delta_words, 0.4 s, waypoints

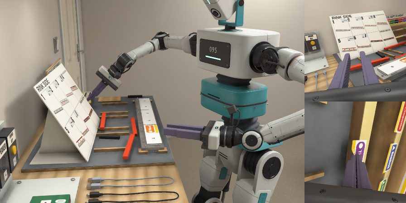R -315 469 1659, -69 72 -6, -72 -69 -6, 0. L 50 401 1045, -94 0 33, 33 0 94, 24. Base. Camera 531, 0 28 96, 100 1 0

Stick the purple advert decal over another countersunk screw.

R left 2 up 14 tipaway 0 open 1 L right 0 tipaway 0 B500500500
